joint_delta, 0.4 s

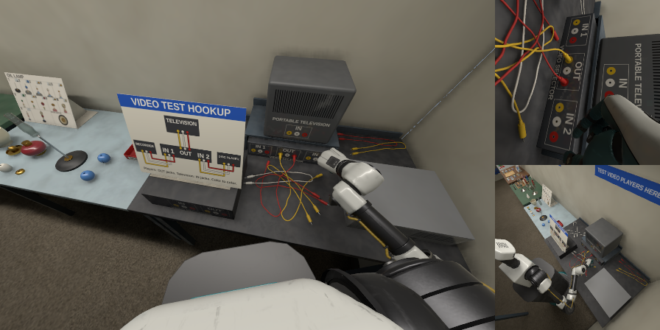R joints -19 49 125 9 -50 -14, 427 -406 127, 41 -57 -72, 81 59 0, 10, tips 16 29 124, 15 65 126, 6 44 74, -10 40 66, -21 39 60. Torso joints 368. Base. Head -9 52. Camera 76 -16 661, 60 -9 -80, -15 -99 0

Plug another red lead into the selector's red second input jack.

R459539502422491625499t500500500i501500500m500500499r500500500l500500500 B500500500
